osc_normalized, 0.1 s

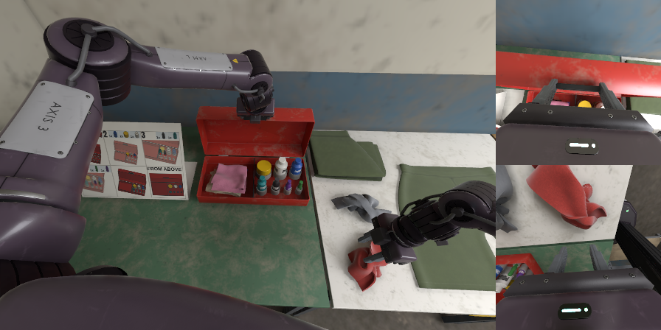R 407 -238 133, -7 24 -97, -96 -26 0, 44. L 708 174 272, 58 16 -80, 26 -97 0, 80. Base. Head 17 52. Camera 130 21 757, 59 18 -79, 30 -96 0

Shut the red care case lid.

[0.000, 0.000, 0.000, 0.000, 0.000, 0.000, 0.20, -0.056, -0.014, -0.006, -0.007, -0.022, 0.000, -0.24, 0.000, 0.000, 0.000, 0.000, 0.000]
